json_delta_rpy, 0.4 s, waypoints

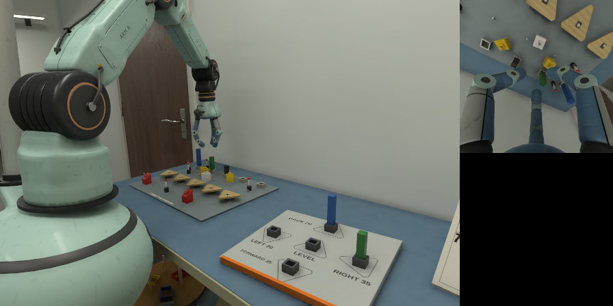R 511 238 138, 0 -1 -100, 0 100 -1, 37, tips 0 -26 146, 23 13 147, -23 14 147. Base. Camera -153 -591 348, 66 72 -23, 73 -68 -4

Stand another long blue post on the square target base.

{"arm": {"position": {"x": 32.5, "y": 122.0, "z": -9.6}, "rotation": {"roll": 0.6, "pitch": 0.2, "yaw": -0.7}, "index": {"index_x": -0.3, "index_y": 0.0, "index_z": -0.1}, "middle": {"middle_x": -0.3, "middle_y": -0.2, "middle_z": -0.6}}}
